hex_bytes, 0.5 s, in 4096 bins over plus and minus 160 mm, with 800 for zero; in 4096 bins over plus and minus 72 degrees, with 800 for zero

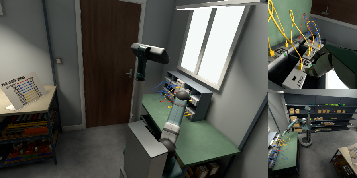R 627 656 1336, 81 46 36, -39 -3 92, 16, tips 15 26 124, 15 68 126, 6 44 73. Base. Camera 918, 4 41 91, 100 -10 0

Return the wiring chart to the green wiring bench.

7EA7ED77A7F98017FED3C8017E5800800822807800800800800800800
